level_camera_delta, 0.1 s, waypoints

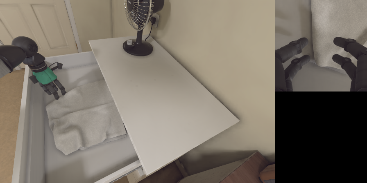R -359 529 409, 12 99 -7, 84 -14 -53, 44, tips 19 -30 147, 18 30 146, -18 30 147, -18 -30 146. Camera 602, 9 75 66, 99 -12 0

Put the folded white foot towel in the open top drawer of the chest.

R500518500500499500501t500500500i500500500m500500500r500500500
